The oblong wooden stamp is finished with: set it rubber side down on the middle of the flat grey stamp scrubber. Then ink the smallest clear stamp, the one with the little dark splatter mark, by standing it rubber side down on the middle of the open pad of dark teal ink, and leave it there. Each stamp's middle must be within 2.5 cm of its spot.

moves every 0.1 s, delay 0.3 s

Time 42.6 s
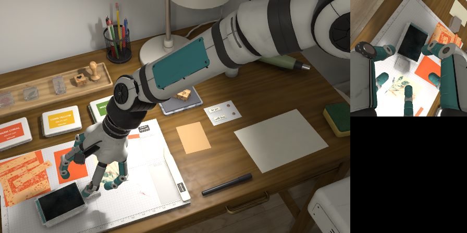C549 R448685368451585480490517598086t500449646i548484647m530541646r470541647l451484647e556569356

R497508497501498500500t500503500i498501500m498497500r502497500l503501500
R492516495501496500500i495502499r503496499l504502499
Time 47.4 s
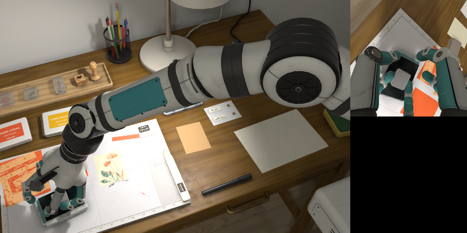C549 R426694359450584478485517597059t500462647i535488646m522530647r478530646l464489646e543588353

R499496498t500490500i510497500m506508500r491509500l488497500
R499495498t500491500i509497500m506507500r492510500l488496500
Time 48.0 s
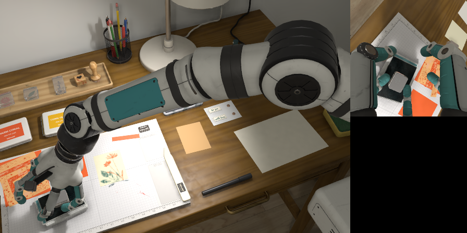C549 R424692358450584478485517597085t500450647i547485647m529540647r467541646l450486646e543589352

R517470501500502500500t500494500
R524466499500504500500
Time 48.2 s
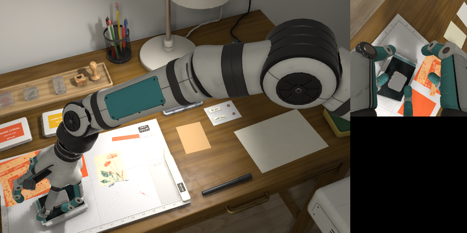C549 R424690358450584478485517597085t500450647i547485646m529540647r469541647l451485647e543588352

R531468496500506499500
R533472494500507499500l499500500
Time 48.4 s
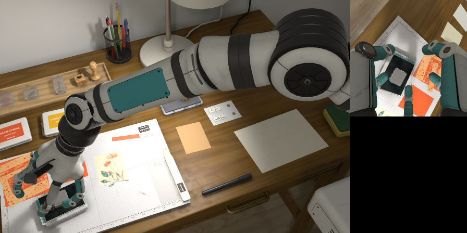C549 R428683359449584478486517598092t500446647i552483647m532544647r468544647l449483647e547580352

R530476493501507499500
R525481494501506498500
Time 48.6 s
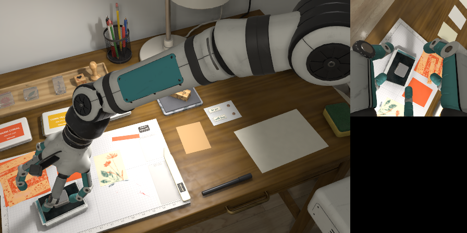C549 R434676358449584481491517598095t500444647i553483646m532545647r467545647l447483646e553571350

R519486496500504499500
R512491498500503499500
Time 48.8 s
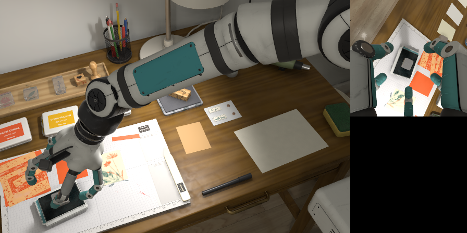C549 R441670357448584484496516599095t500444647i553483646m532545647r467545647l447483646e559564348

R506495499
R502498499500500500500
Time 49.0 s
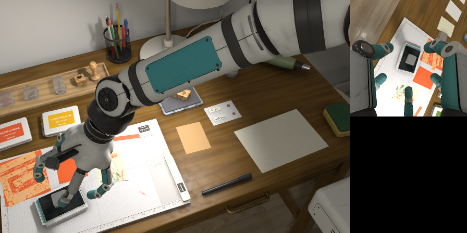C549 R445667356448584486500516599095t500444647i553483646m532545647r467545647l447483646e563560347

hold
hold
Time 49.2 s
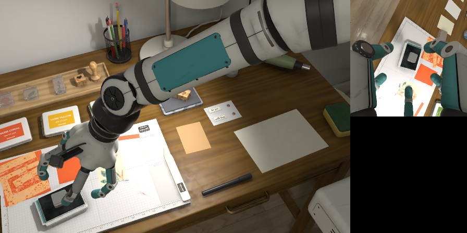C549 R446666356448585487502516599095t500444647i553483646m532545647r467545647l447483646e564559347

hold
hold
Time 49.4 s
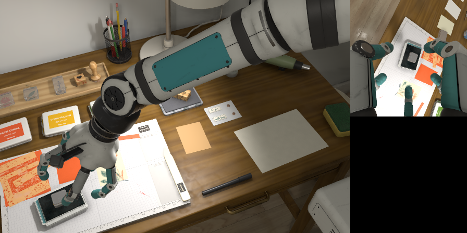C549 R446666356448585487501516599095t500444647i553483646m532545647r467545647l447483646e564559347

hold
hold
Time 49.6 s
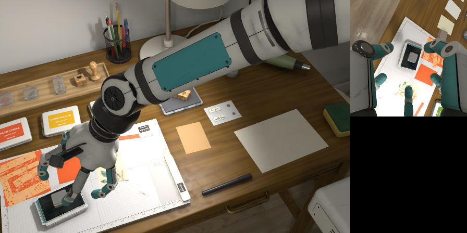C549 R446666356448585487501516599095t500444647i553483646m532545647r467545647l447483646e564559347

hold
hold
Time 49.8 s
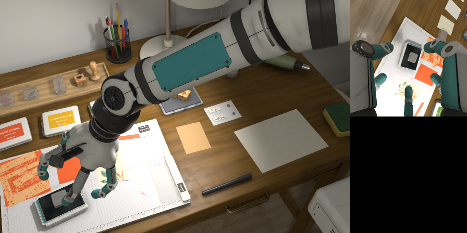C549 R446666356448585487501516599095t500444647i553483646m532545647r467545647l447483646e564559347

hold
hold
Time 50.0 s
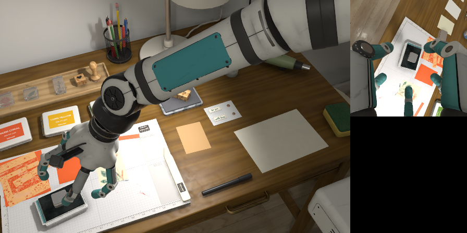C549 R446666356448585487501516599095t500444647i553483646m532545647r467545647l447483646e564559347

hold
hold
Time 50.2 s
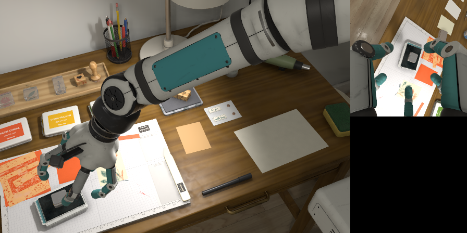C549 R446666356448585487501516599095t500444647i553483646m532545647r467545647l447483646e564559347

done
